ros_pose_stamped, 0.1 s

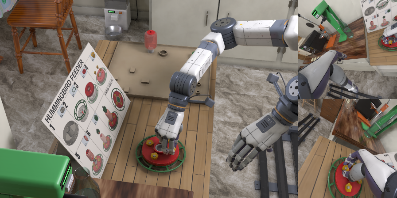R 561 -216 64, 0 2 -100, 73 68 1, 15, tips 15 32 125, 24 62 125, 5 61 125, -10 43 56, -22 41 51. L 457 47 272, 0 0 -100, -100 0 0, 96, tips 15 12 123, 21 -106 124, 4 -106 125, -13 -107 122, -28 -104 102. Base. Camera 958 630 1099, -26 -70 -66, -94 35 0
right_pose: {position: {x: 0.5613, y: -0.2160, z: 0.0637}, orientation: {x: -0.401, y: -0.916, z: -0.008, w: 0.004}}
right_gripper: {position: 0.0147}
right_thumb: {thumb_x: 0.0154, thumb_y: 0.0318, thumb_z: 0.1245}
right_index: {index_x: 0.0239, index_y: 0.0619, index_z: 0.1250}
right_middle: {middle_x: 0.0050, middle_y: 0.0612, middle_z: 0.1254}
right_ring: {ring_x: -0.0097, ring_y: 0.0431, ring_z: 0.0558}
right_little: {little_x: -0.0219, little_y: 0.0414, little_z: 0.0514}
left_pose: {position: {x: 0.4569, y: 0.0469, z: 0.2723}, orientation: {x: 0.707, y: -0.707, z: 0.000, w: 0.000}}
left_gripper: {position: 0.0960}
left_thumb: {thumb_x: 0.0150, thumb_y: 0.0120, thumb_z: 0.1231}
left_index: {index_x: 0.0211, index_y: -0.1057, index_z: 0.1242}
left_middle: {middle_x: 0.0040, middle_y: -0.1062, middle_z: 0.1253}
left_ring: {ring_x: -0.0126, ring_y: -0.1069, ring_z: 0.1215}
left_little: {little_x: -0.0282, little_y: -0.1044, little_z: 0.1022}
base: {forward: 0.0000, left: 0.0000, turn_left: 0.000}

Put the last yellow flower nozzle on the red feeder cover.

right_pose: {position: {x: 0.5606, y: -0.2162, z: 0.0577}, orientation: {x: -0.401, y: -0.916, z: -0.008, w: -0.004}}
right_gripper: {position: 0.0003}
right_thumb: {thumb_x: 0.0167, thumb_y: 0.0608, thumb_z: 0.1125}
right_index: {index_x: 0.0216, index_y: 0.0483, index_z: 0.1203}
right_middle: {middle_x: 0.0050, middle_y: 0.0446, middle_z: 0.1176}
right_ring: {ring_x: -0.0098, ring_y: 0.0433, ring_z: 0.0554}
right_little: {little_x: -0.0212, little_y: 0.0405, little_z: 0.0523}
left_pose: {position: {x: 0.4568, y: 0.0466, z: 0.2725}, orientation: {x: 0.707, y: -0.707, z: 0.000, w: 0.000}}
